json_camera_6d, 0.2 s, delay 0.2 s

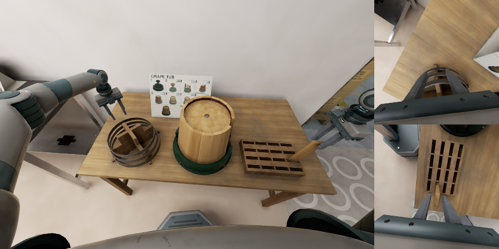R 586 80 625, 0 62 79, 8 -78 62, 36. L -419 -58 865, 3 65 76, 79 -48 38, 60. Base. Head -5 52. Camera 788, 0 -62 -79
{"right": {"position": [0.586, 0.080, 0.625], "rotation": [-0.997, -0.059, 0.048, 0.076, -0.784, 0.616], "gripper": 0.036}, "left": {"position": [-0.419, -0.058, 0.865], "rotation": [-0.612, -0.589, 0.527, 0.790, -0.484, 0.377], "gripper": 0.060}, "base": [0.000, 0.000, 0.000], "head": [-0.080, 0.901]}

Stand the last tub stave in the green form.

{"right": {"position": [0.586, 0.080, 0.625], "rotation": [-0.997, -0.057, 0.048, 0.075, -0.782, 0.618], "gripper": 0.000}, "left": {"position": [-0.419, -0.058, 0.865], "rotation": [-0.612, -0.589, 0.527, 0.790, -0.484, 0.377], "gripper": 0.060}, "base": [0.000, 0.000, 0.000], "head": [-0.080, 0.901]}
